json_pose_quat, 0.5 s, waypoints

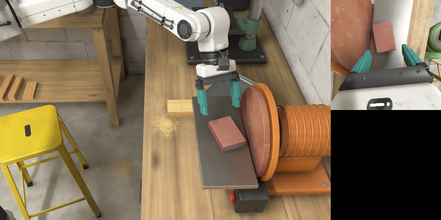R 199 -655 224, -48 -15 -86, -29 96 0, 86. Camera -388 -489 841, 68 -2 -73, -2 -100 0
{"arm": {"position": [0.199, -0.655, 0.224], "rotation": [0.258, 0.141, -0.955, 0.039], "gripper": 0.086}}

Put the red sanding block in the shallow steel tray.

{"arm": {"position": [0.174, -0.665, 0.180], "rotation": [0.257, 0.145, -0.955, 0.040]}}
